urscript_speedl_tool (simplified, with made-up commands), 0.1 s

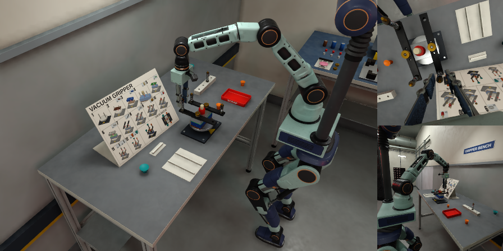R -31 834 1144, -1 100 0, -54 0 -84, 34. Base. Camera 1857, 0 65 76, 100 0 0

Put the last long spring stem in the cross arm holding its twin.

speedl(in_tool([0.003, -0.008, -0.152, 0.00, 0.00, 0.00]), a=5)
rq_move(193)
set_base([0.000, 0.000, 0.00])
